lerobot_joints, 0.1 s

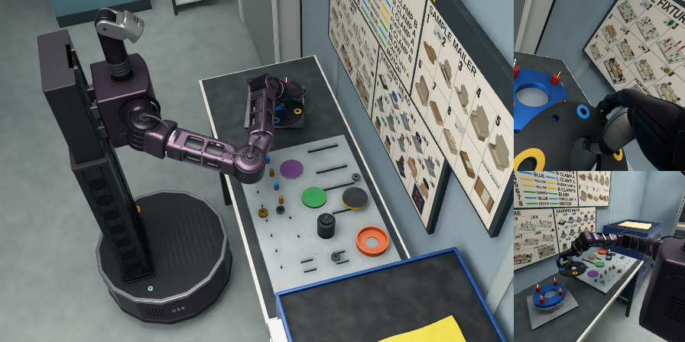R joints 77 39 -74 112 -130 70 -129, 541 -42 142, 12 7 -99, 91 39 14, 43, tips 13 11 104, 21 67 105, 5 67 105, -9 36 47, -18 35 42. Torso joints 536. Base. Camera 129 -1400 1577, 12 61 -78, 96 -28 -7
{"j1.pos": 76.6, "j2.pos": 39.0, "j3.pos": -73.9, "j4.pos": 111.7, "j5.pos": -130.4, "j6.pos": 69.6, "j7.pos": -129.5, "grip.pos": 54, "thumb_x.pos": 13.2, "thumb_y.pos": 11.0, "thumb_z.pos": 104.3, "index_x.pos": 20.5, "index_y.pos": 67.2, "index_z.pos": 105.3, "middle_x.pos": 5.2, "middle_y.pos": 66.9, "middle_z.pos": 105.3, "ring_x.pos": -8.9, "ring_y.pos": 35.7, "ring_z.pos": 47.0, "little_x.pos": -18.3, "little_y.pos": 34.8, "little_z.pos": 42.4, "t1.pos": 536.3, "forward.pos": 0.0, "left.pos": 0.0, "turn_left.pos": 0.0}

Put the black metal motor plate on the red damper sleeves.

{"j1.pos": 76.8, "j2.pos": 38.1, "j3.pos": -73.9, "j4.pos": 111.2, "j5.pos": -130.0, "j6.pos": 69.6, "j7.pos": -129.9, "grip.pos": 36, "thumb_x.pos": 15.4, "thumb_y.pos": 40.9, "thumb_z.pos": 96.3, "index_x.pos": 18.7, "index_y.pos": 50.3, "index_z.pos": 102.3, "middle_x.pos": 5.2, "middle_y.pos": 51.3, "middle_z.pos": 101.0, "ring_x.pos": -8.6, "ring_y.pos": 35.5, "ring_z.pos": 46.9, "little_x.pos": -18.0, "little_y.pos": 34.8, "little_z.pos": 42.4, "t1.pos": 536.4, "forward.pos": -0.2, "left.pos": -0.1, "turn_left.pos": 0.0}
